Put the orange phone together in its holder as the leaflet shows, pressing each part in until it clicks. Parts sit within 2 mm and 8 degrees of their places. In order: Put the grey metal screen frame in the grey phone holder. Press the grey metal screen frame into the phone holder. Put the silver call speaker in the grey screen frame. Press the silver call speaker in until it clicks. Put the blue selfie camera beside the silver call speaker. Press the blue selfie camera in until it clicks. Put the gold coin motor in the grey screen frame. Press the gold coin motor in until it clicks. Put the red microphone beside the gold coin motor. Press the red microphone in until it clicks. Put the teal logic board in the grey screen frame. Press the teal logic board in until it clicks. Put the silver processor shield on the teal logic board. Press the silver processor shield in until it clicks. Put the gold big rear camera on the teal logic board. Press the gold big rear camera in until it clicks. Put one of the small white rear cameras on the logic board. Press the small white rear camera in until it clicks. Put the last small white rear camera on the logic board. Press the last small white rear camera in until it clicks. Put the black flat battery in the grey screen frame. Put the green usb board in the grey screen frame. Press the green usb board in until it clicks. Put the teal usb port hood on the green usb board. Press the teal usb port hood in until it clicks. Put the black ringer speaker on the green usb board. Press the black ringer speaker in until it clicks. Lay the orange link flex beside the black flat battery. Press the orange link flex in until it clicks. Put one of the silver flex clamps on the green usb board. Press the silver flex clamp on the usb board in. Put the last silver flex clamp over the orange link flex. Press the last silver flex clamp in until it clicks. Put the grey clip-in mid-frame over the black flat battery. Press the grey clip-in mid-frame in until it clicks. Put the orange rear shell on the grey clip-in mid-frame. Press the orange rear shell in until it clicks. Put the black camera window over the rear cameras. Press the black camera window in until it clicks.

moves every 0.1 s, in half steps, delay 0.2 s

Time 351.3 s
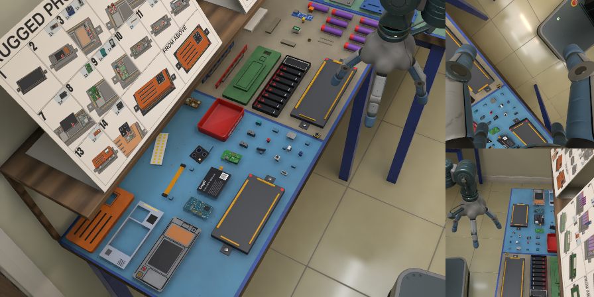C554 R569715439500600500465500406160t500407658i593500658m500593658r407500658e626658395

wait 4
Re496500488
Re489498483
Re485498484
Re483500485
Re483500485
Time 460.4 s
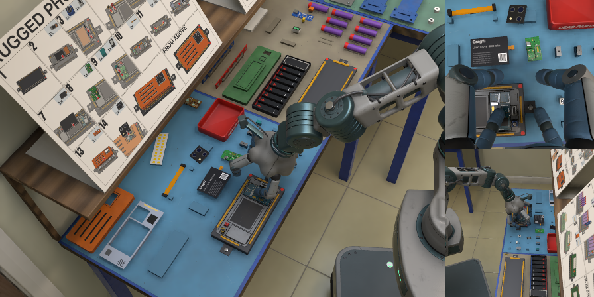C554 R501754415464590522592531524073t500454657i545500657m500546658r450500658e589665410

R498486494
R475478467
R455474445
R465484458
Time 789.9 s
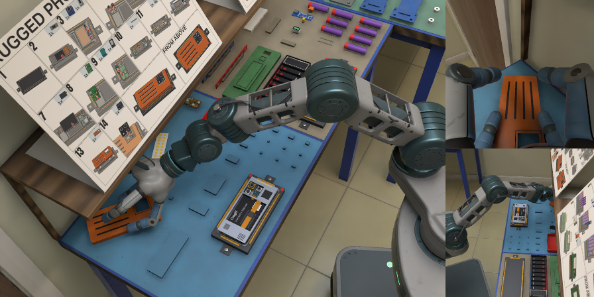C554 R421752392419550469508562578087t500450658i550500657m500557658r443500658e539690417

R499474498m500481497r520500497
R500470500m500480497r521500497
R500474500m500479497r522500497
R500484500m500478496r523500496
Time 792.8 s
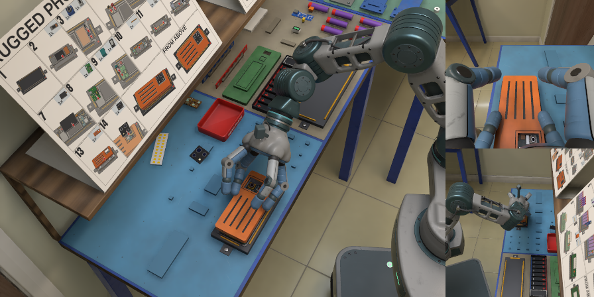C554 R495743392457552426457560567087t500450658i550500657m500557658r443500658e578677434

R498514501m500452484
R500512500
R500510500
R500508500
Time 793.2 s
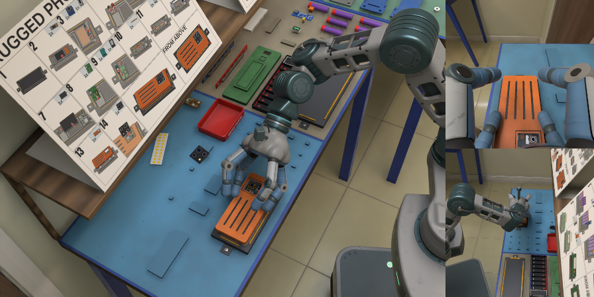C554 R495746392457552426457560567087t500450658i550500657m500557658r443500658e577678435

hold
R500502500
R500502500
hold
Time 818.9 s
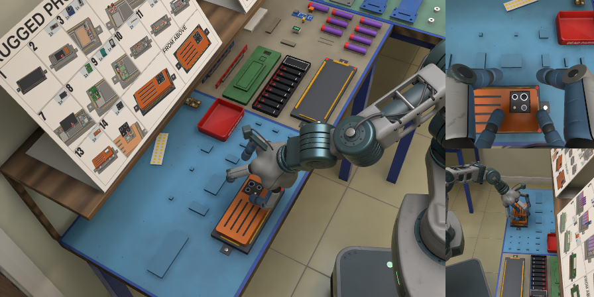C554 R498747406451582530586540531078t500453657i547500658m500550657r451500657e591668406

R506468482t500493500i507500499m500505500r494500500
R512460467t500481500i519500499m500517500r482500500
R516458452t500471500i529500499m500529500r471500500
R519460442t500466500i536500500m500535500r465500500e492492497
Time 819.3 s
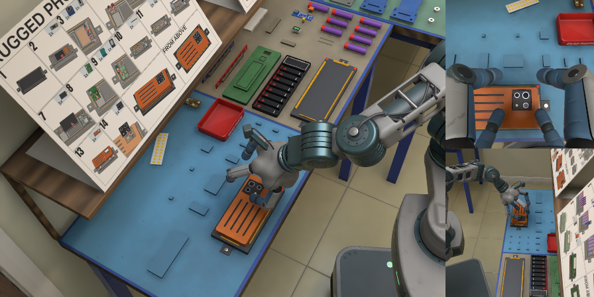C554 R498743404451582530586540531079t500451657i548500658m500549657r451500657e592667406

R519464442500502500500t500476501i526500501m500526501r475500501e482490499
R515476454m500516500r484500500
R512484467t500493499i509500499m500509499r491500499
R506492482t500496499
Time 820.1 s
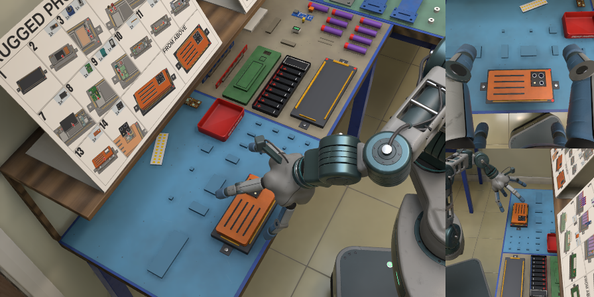C554 R504732388451582530586541530160t500407657i593500657m500593657r407500657e590665405

hold
hold
hold
hold
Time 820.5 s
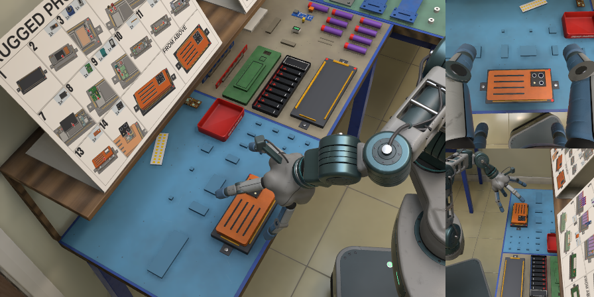C554 R504732388451582530586541530160t500406657i594500657m500593657r406500657e590665405

hold
hold
hold
hold
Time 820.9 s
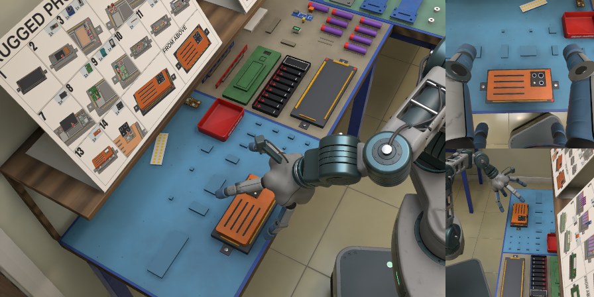C554 R504732388451582530586541530160t500406657i594500657m500593657r406500657e590665405

done
